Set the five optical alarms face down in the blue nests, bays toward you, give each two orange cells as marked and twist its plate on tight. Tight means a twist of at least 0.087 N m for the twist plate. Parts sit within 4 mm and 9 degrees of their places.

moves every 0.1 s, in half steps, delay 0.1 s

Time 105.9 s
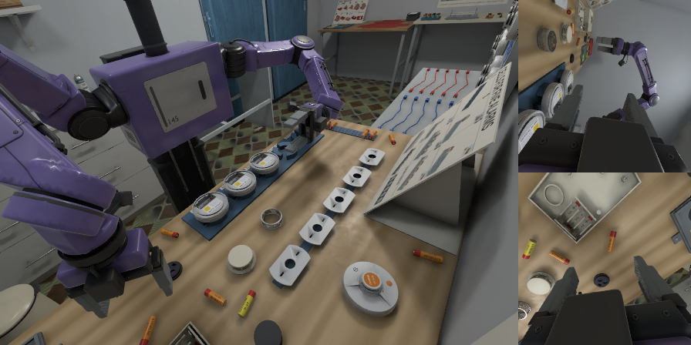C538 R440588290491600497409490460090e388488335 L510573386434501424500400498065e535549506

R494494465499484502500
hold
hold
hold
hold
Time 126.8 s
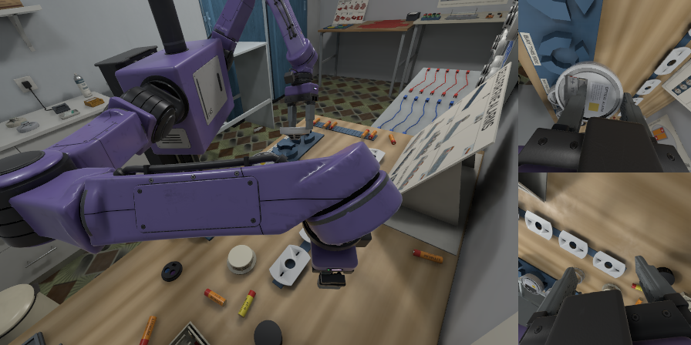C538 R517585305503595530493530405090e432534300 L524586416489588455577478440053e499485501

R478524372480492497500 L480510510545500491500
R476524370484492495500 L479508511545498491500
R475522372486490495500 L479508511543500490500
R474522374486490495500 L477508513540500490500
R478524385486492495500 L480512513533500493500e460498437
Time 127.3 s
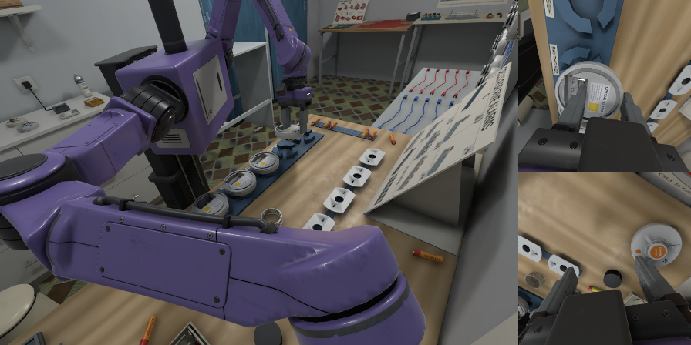C538 R513590279504598518499519402090e431535299 L519589418495599485576494436053e486478480

R484528397489492494500 L483516512526500495500e478504453
R490530414491494495500 L487522510517500498500e495508471
R492532428 L490526510511500499500e505508481
R497532448494498498500 L491526508e513508493
R502530464 L492522507e517508498
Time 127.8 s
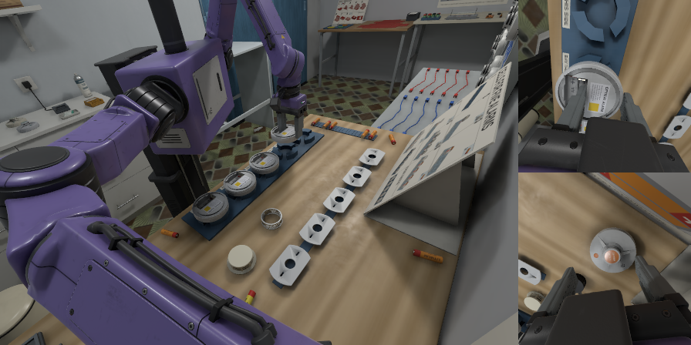C538 R510596260506599513504513401090e437533300 L516593420498600500576502435053e481478470

R504524478 L496518505e518506503
R504518488 L498512503e515504507
hold
R501504498 L499502502
L499500502
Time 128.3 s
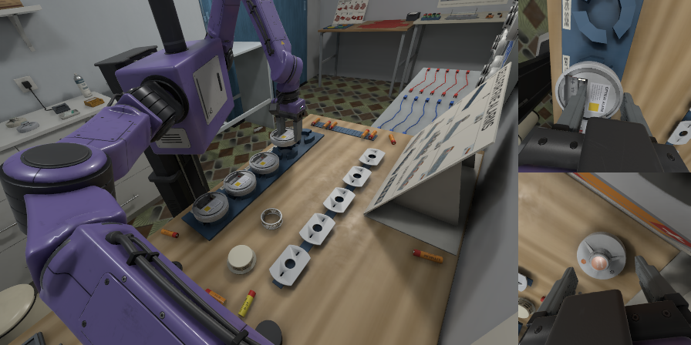C538 R510601256507599512504512401090e441533300 L515596420498600501576502435053e484480470

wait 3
L500504500
R500500500 L500510500
L500518500
L501524498e518510493
L501528498498500499500e524514495
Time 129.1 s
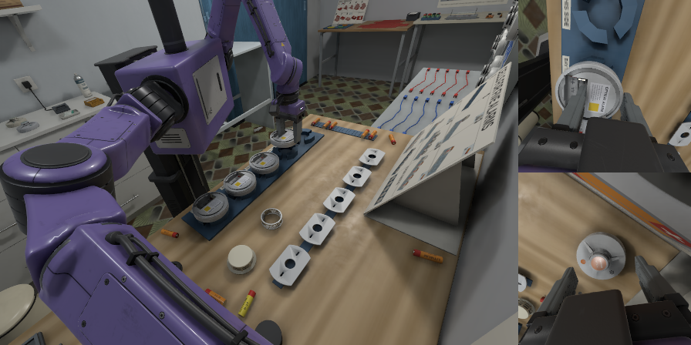C538 R510601255507599512504511401090e441533300 L515598421498600501576502435053e485480469

L503530500e526516495
L503526500
L500522500
L500518500
L499516502
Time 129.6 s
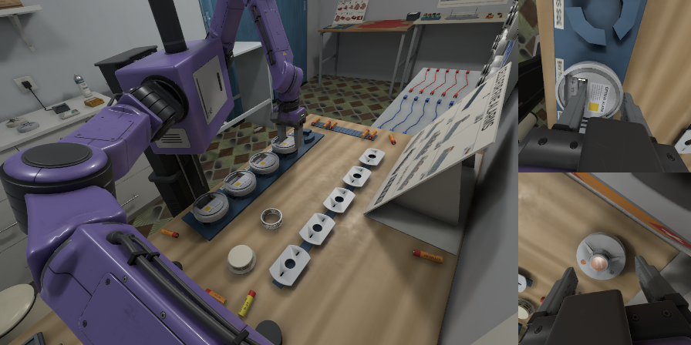C538 R510601255507599512504511401090e441533300 L516603420499600500576501435053e489483468

L500512503
L500508503
hold
hold
hold
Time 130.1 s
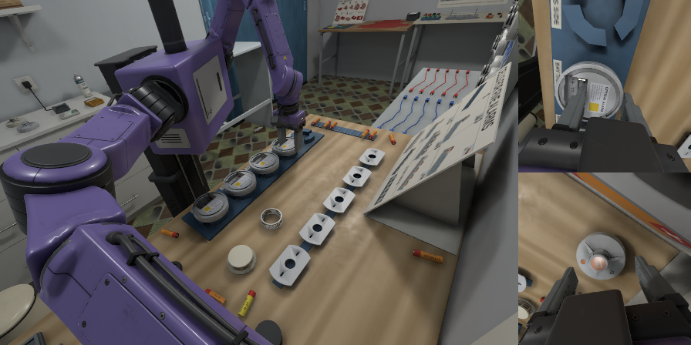C538 R510601255507599512504511401090e441533300 L516606420499600500576501435053e490484467

L500502500500500500514
L500502500500500500511
hold
hold
hold
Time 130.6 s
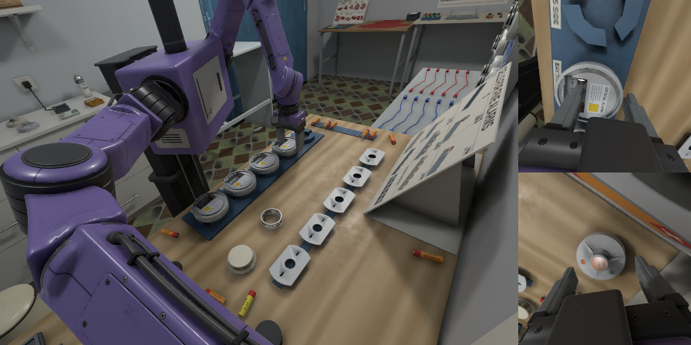C538 R510601255507599512504511401090e441533300 L516606420499600500576501435064e490484466

hold
R502504501 L499496502
R502512501 L499492502
R502526501 L499484502
R500536500500500500503 L500476500
R500542500 L500468500
R500542500500500500495 L499466502
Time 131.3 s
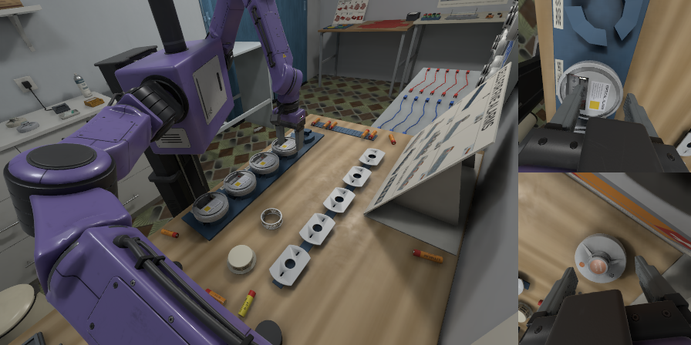C538 R510605256507599512504512401093e443534300 L516603420499600500576501435064e489483468

R502538501 L499464502
R502534501 L500466500
R500524503 L500472500
R499516502 L500480500
R499508502
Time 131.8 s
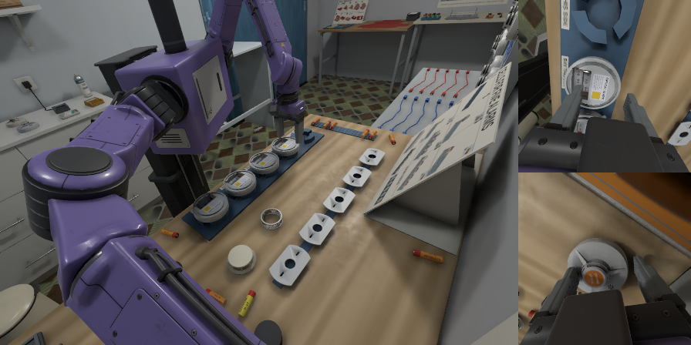C538 R511612256507599512504512401086e444535300 L516596420499600500576501435064e486480472

R499508502500500500503
R500508500500500500503
R500506497500500500496
R500506497
hold
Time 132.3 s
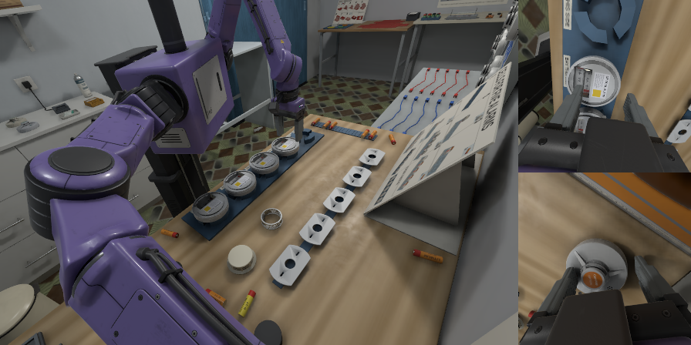C538 R511612256507599513504513401088e445535300 L515595421499600500576501435064e486480472

hold
hold
R500506497497500500475
hold
hold
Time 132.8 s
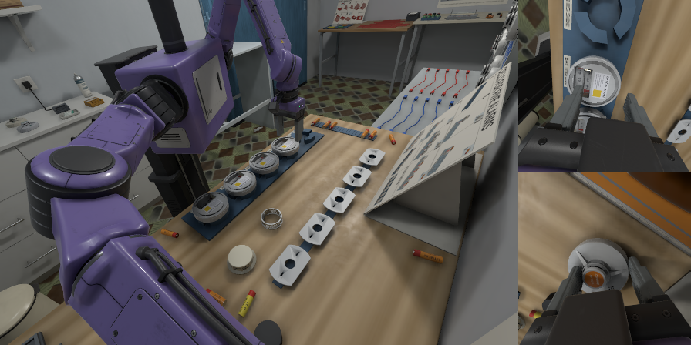C538 R511612256507599513504513401072e445535301 L515595421499600500576501435064e486480472

L501500498
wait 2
R500506497
R500502497
R500496497
R500488500
R500480503e484500498
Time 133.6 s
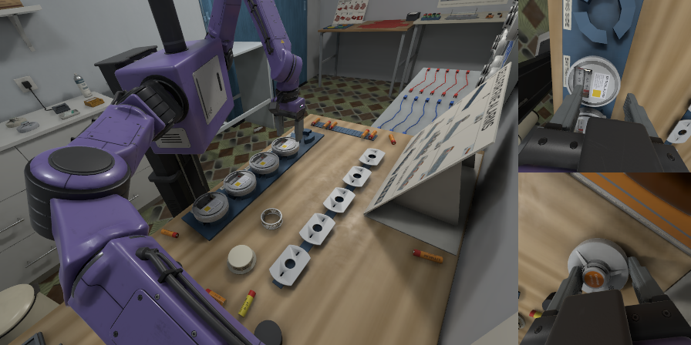C538 R511612256507599513504513401072e444535300 L515595421499600500576501435064e486480472

R501470511e482500497
R503466522502502501500 L500500503497502500500
R505462536 L503498502494502498500
R507462553503506500500 L506496502490506497500
R510460569504506501500 L509492502484508495500
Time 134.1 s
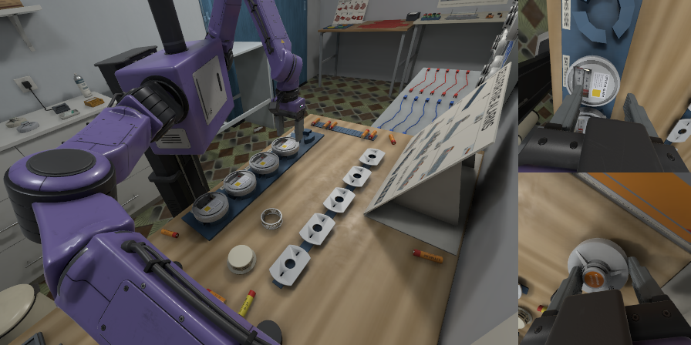C538 R511607259507599512503512401072e440535300 L516595421499600499576501435064e486480473

R512458583507508500500 L512490501478512493500
R513458591510508500500 L516488502472514491500
R515458595516508499500 L519486502469516488500
R517460596521508499500 L520482500467518487500
R518460595527508498500 L520482500466518489500
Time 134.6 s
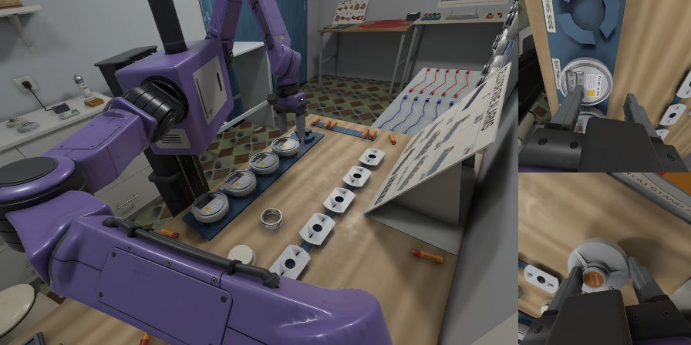C538 R514597277508598517497518402072e431536299 L518593421504598481569484429064e488478485

R517460596530510498500 L520482500466518489500
R514458597532510497500 L519482502466518489500
R512458600532510497500 L518480503466518489500
R512456600534508496500 L518480503466518489500
R513456601534508496500 L516480505466518489500
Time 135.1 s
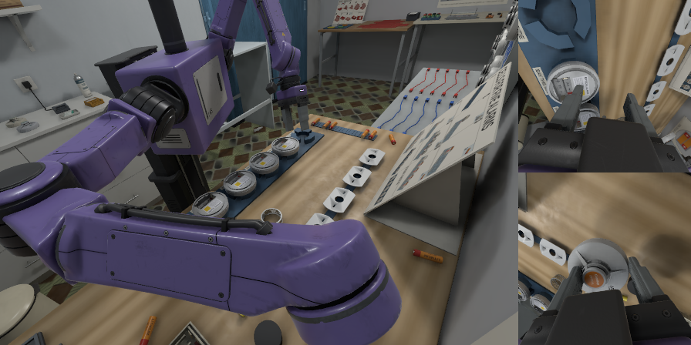C538 R516590294511593534492535407072e429538299 L522589421508591460558463428064e491480498

R518456602534508496500 L518480503466518489500
R518460602535508497500 L518478503466518489500
R516466603535506494500 L516478502466518489500
R516472603535504494500 L515478504466518489500
R515476605535504494500 L515478504466518489500
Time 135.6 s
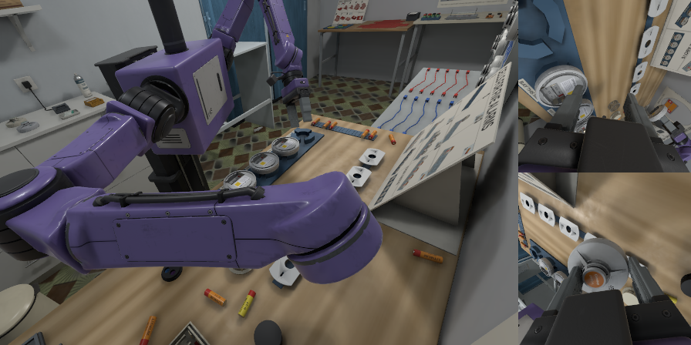C538 R520581317516581556488558419072e427541299 L525583422508576436544439433064e498493523

R514478607535502494500 L515478504464518488500
R514482607536502492500 L518478503464518488500
R515484608536502492500 L519478505466518489500
R515490605536502492500 L519476505466518489500
R515496605535500494500 L518476509466518489500
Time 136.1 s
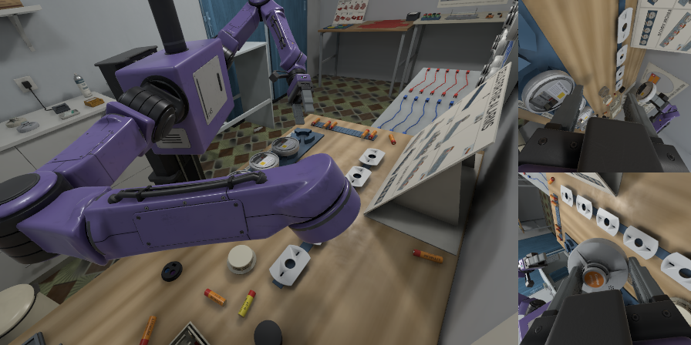C538 R523577339521565573490576435072e426541299 L528578423504558418529421446064e501518543

R516500603535500494500 L517476511465518490500
R519502603533500493500 L516478512465518490500
R516500601533502493500 L517478511465516490500
R516500598533502493500 L514478508464518488500
R514500599533502493500 L514476505464518488500
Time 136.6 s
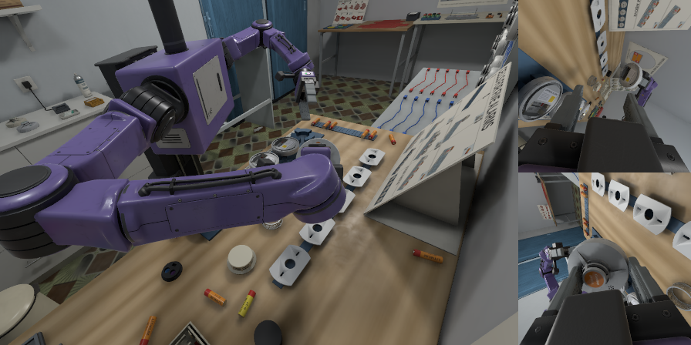C538 R525576358522547585494588453072e430538299 L531574425497538408518409462064e498537551

R518502602533500493500 L514474505464518488500
R521504604533500493500e560486504 L514474505464518488500
R521504604532502494500 L512474507466518489500
R520502601532502494500 L511476506467516490500
R519500600532502494500 L507478500472514491500
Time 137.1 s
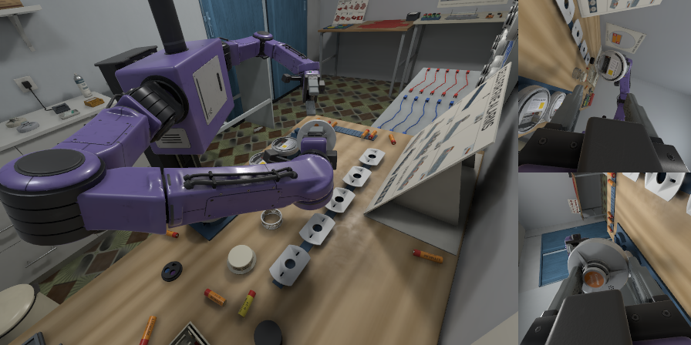C538 R528576379524525594498597474072e440534300 L534569427487516402506402483064e497547551

R520500599533502493500 L505484494479510494500
R521500597533502493500 L501490488485506496500
R521500594532502494500 L499494484491504498500
R517500589529502495500 L496496482
R513502581526502495500 L496496482
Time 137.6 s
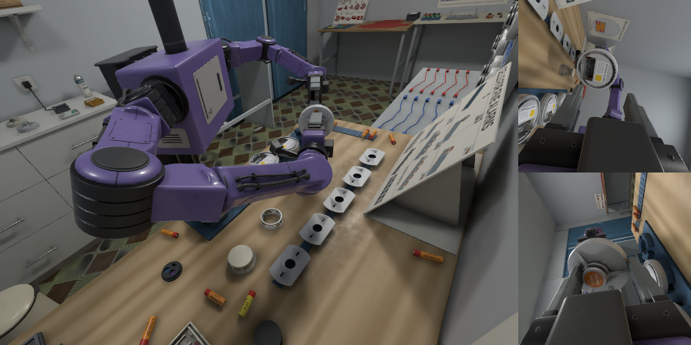C538 R532576400524503597502600497072e456538303 L535566427481502402501400498064e500551549

R512502570524502495500 L495498484
R508502552518502496500 L497498488
R506500535512502497500 L499500492
R504500518
hold
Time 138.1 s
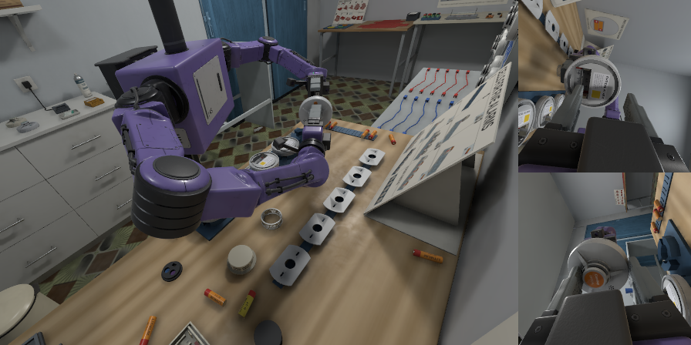C538 R534576413525487596504599512072e466546308 L534566424480501402500400499064e502551547

hold
hold
L500500497
L499500494500502500500
L499498489e506510492
L498498483500504500500
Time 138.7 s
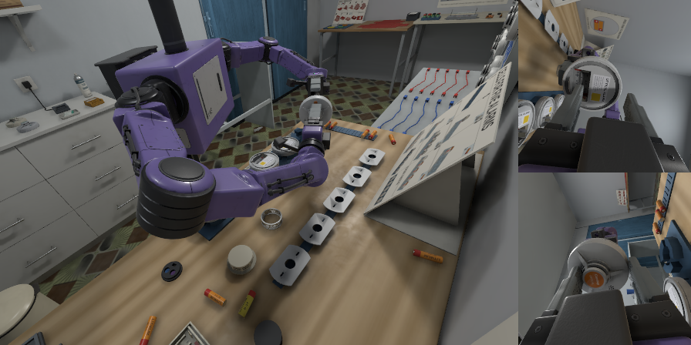C538 R534576414525486596505599513072e467547308 L534566423480501402500400499064e503552547

L497498480
L497500478
L496500479
L496500482
L497500485
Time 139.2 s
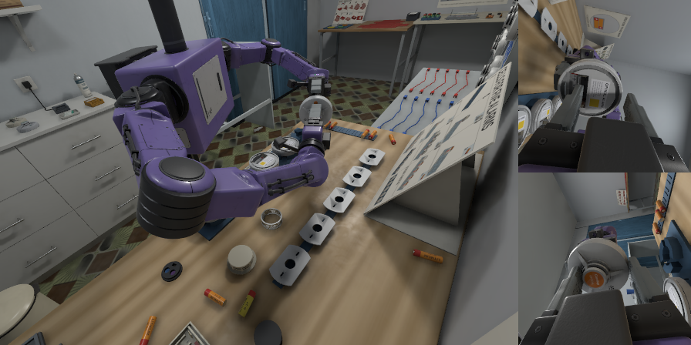C538 R534576414525486596505599513072e467546308 L534566418478501402500400499064e505553544

L497500488
hold
hold
hold
hold
L499500502500500500480
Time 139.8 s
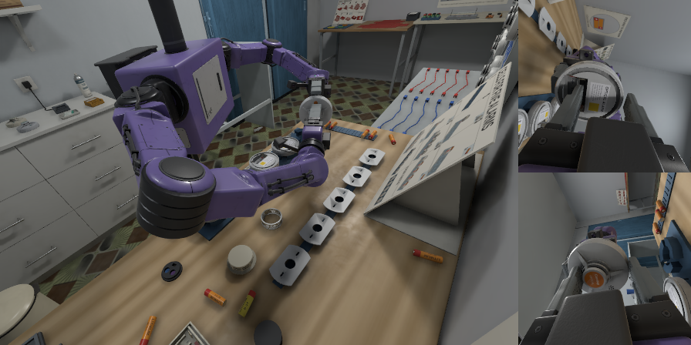C538 R534576414525486596505599513072e467546308 L533566417478501402500400499064e506554543

hold
hold
L500500500
hold
R500500500
hold
hold
R500500500500500500518
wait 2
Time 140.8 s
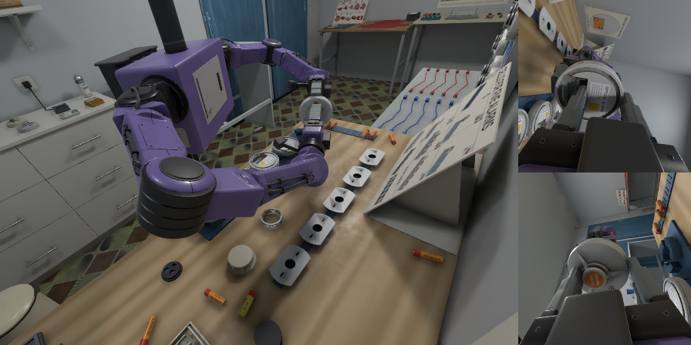C538 R534576414525486596505599513072e467546308 L533566417478501402500400499053e506554543

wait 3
R497500498
R496502492
R492504481
R490506470
R489508456
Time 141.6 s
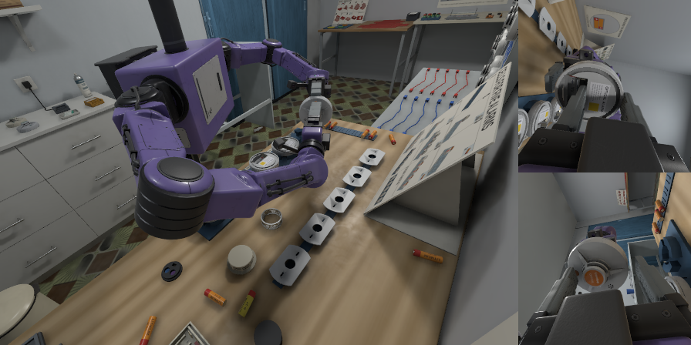C538 R534576412525486596505599513090e465546307 L533566417478501402500400499053e506554543

R489508446496500502497
R490510437490500503507 L499502502502500501500
R494510432484502505496 L500504503506498502500
R502514426475504509500 L501506508512494504500
R508516420467506510490 L503510510520490507500
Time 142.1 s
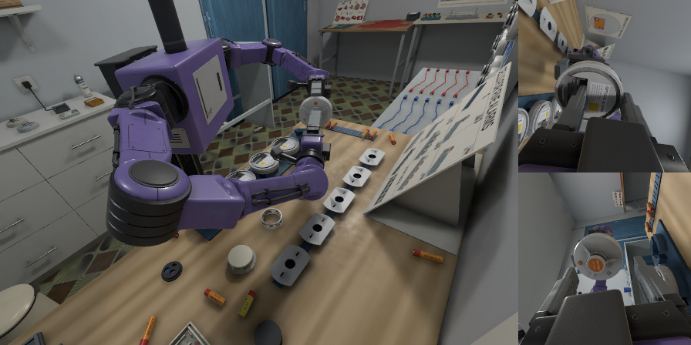C538 R532578402526491596503600509087e458544304 L533566417479502402501400498053e506553543

R515518418462506514500 L501514511528486509500
R519516416457506513485 L502518514534482511500
R523514411456506514500 L503520515539480512500
R524510410455506513492 L504520518539478512500
R522510409453508515500 L503522520540478513500
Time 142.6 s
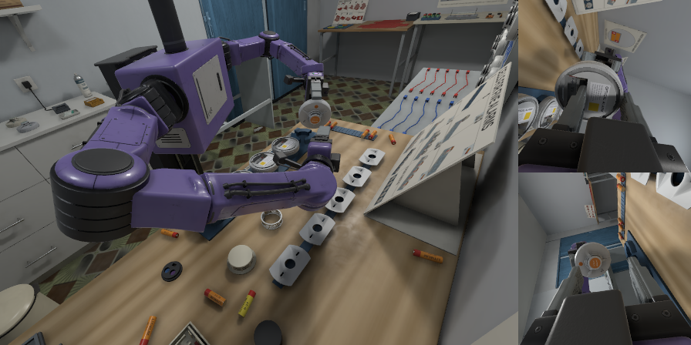C538 R535581385529518594495598483072e449536301 L534569419488520403509403479053e504545546

R522512409453508515494 L503522520541478512500
R521512410455508516500 L503522520541478512500
R522512409455506516495 L504522521541478512500
R522514409455506516500 L503522522540478513500
R522516409453506515495 L505520524540478513500
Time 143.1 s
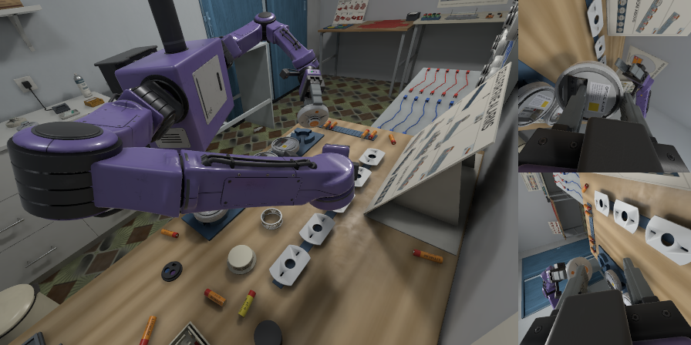C538 R540584365531552580483585451056e447524303 L535574422500548413524415453053e502522544

R521516407453508515500 L503520525541478512500
R521514407453508515495e523450523 L505520524543478513500
R520514405453508515500e528450526 L503522525543478513500
R522514406453506515495 L502522524543478513500
R527516410456506514500 L500520526541478512500e475410415
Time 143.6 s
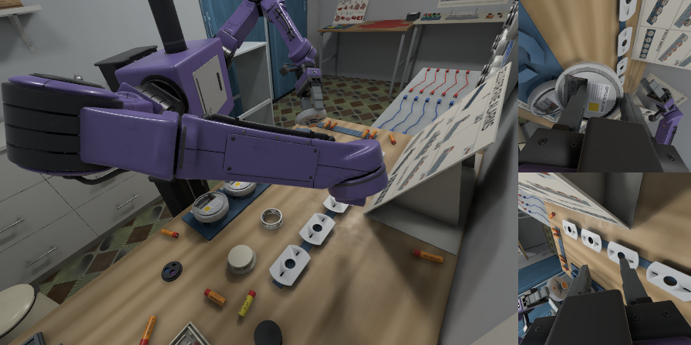C538 R544587348528575560473566430046e450516306 L535579426506570429539432437053e500502534

R532518416457506513495 L500520526541478512500e471422412
R538522428460506512500 L499518527541478512500e471432412
R543524437463506512496 L499518527540478513500e472440408
R552530449466504512500 L498516526540478513500e474448409
R560534458469504511496 L498516526540478513500e478460410
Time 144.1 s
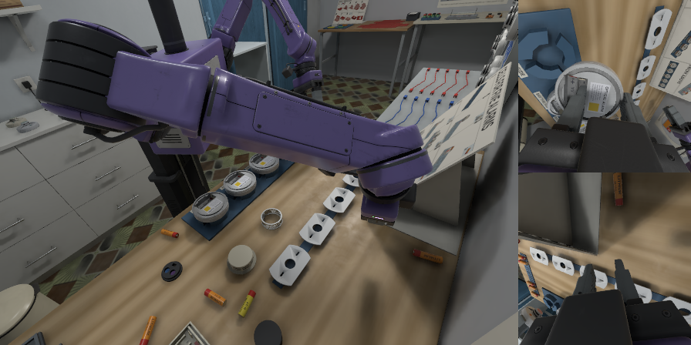C538 R551592330523591534465540416032e460509314 L536583431508588453555457428053e494486516

R565536464470504510500 L498516526541478512500
R567534468471504508497 L498516529540480513500
R562532472475504506500 L498516529539480512500
R554530476479502504500 L496516528537480511500
R545530484485502503500 L493520525533482510500
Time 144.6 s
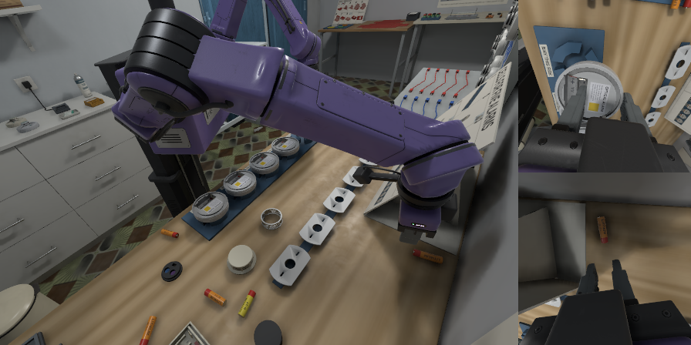C538 R564598322517598513460519411025e477511324 L536587437504598481569484429053e491479498

R537530491490500503500 L493522520527486508500
R530526498494500501500 L492526517520490507500
R522522501 L493528515512494504500
R515516504 L493528512
R508512503 L493526510
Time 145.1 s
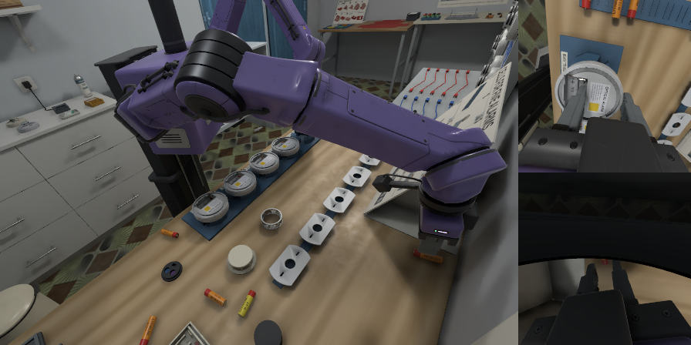C538 R572604319515599506459512410025e486517330 L535592441499600499576501435053e491479486

L492520507
L495514504
R500500500
hold
hold
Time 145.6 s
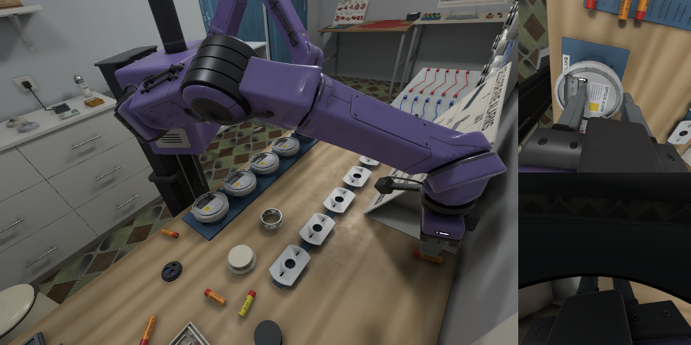C538 R573605320516599506459512410025e487518330 L534597442499600500576501436053e492480484

hold
L500502500
L500508500
L500516500
L501524498
L501528498
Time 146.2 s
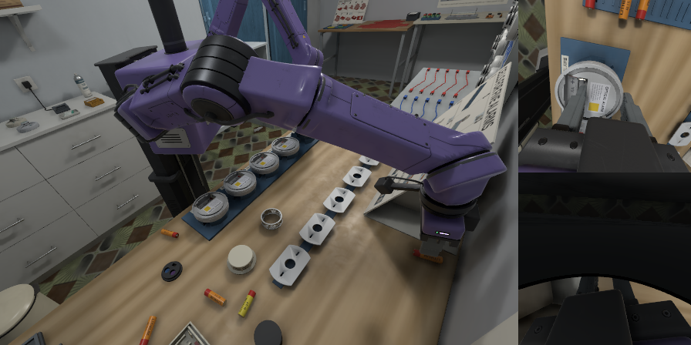C538 R573605320516599506459512410025e487518330 L534598442499600500576501435053e493481484

L500530500
L499528502
L498526503
L499520502e512510494
L500516503e511508496
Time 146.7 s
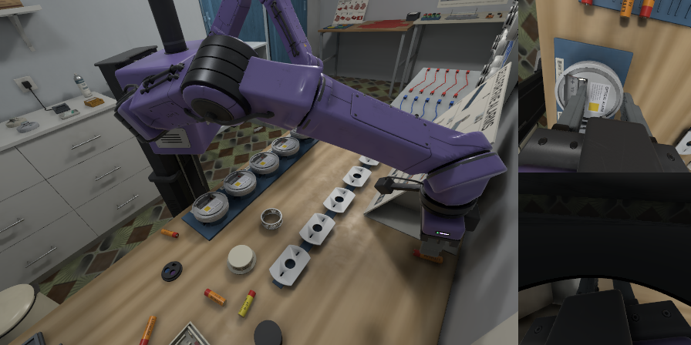C538 R573605319516599506459512410025e487518330 L534604442499600500576501435053e496483481

L502510501e508506499
L502508501e505504496
Le504504498
hold
hold
L499506502500500500514
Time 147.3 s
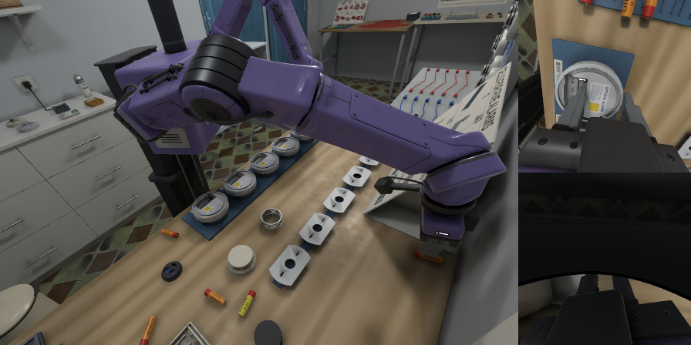C538 R572605319516599506459512410025e487518330 L534606442498600501576502436053e497484480

L499506502500500500511
hold
L500500500
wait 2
R500502500 L500498500
R500506500500500500503 L498494499
R502510501 L498484499
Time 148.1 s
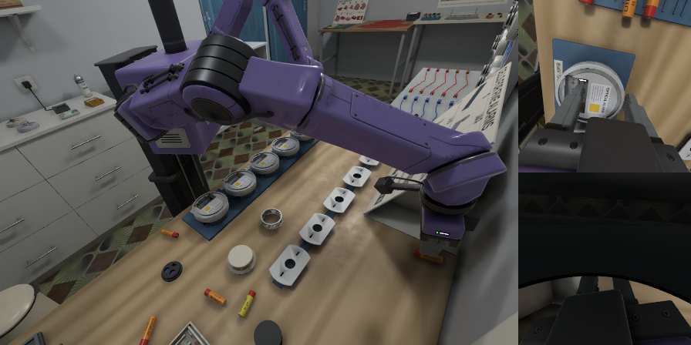C538 R573605320516599506459512410025e487519330 L534606443498600501577502436064e497484480

R503514502500502500495 L498476499
R504518501 L500468500
R507522500 L501464506500500500494
R507522500 L504468518
R506522502500502500500 L510474533500500500490
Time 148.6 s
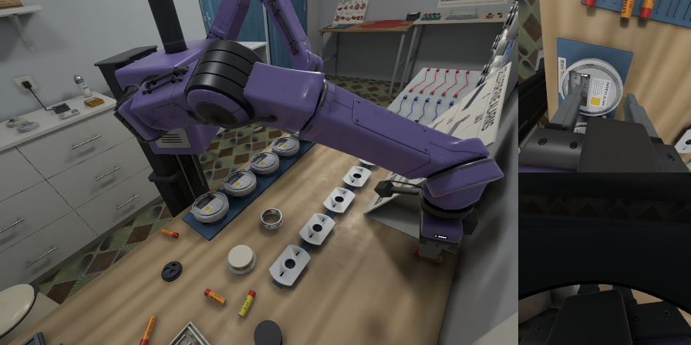C538 R574609320515599506458512410023e488521331 L534601443499600500577501436058e494482483

R504522501 L517486556e498494549
R504522501 L521494574500500500490
R504520501 L524502590
R502516501 L528508592500500500492
R500512500 L530512589
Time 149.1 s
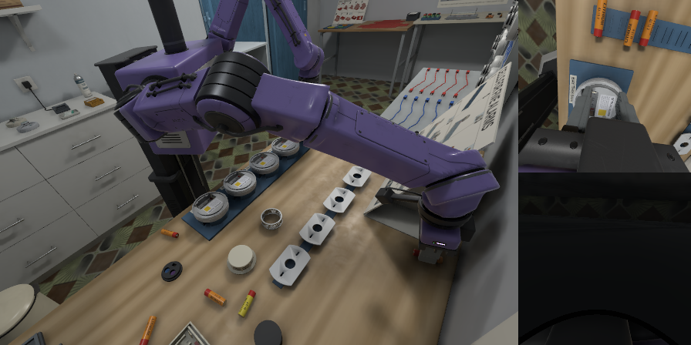C538 R574613320515599506457512410023e490524332 L537598454499600500576501436038e493481492

R500510500 L532516580500500500497
L535522570
R503506500 L536526558e526522532
L533530546
L530528536500500500497
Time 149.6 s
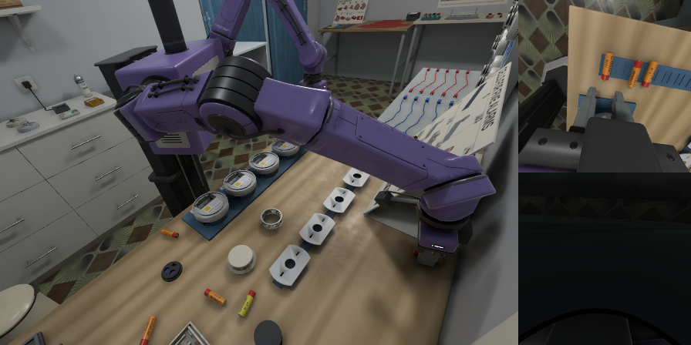C538 R575615320516599506457512410023e490525332 L543602470498600500576501435027e496483501

L520524526500500500507
L514514518
L505508509
L502502504501500498500
hold
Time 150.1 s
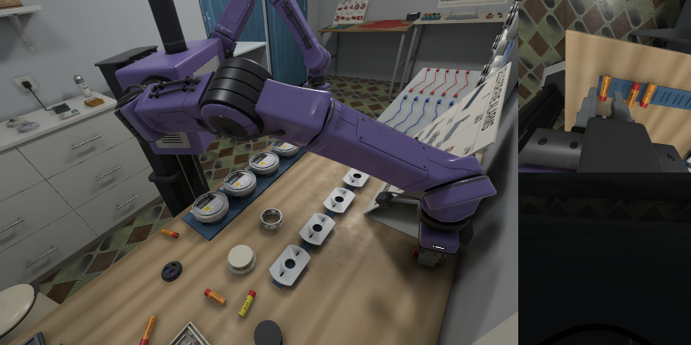C538 R575615320516599506457512410023e490526332 L548606476498600500576501436024e500487504

L500500500
hold
hold
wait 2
R499500502500500500497 L500502500
R499500502500500500491 L500508500500500500503
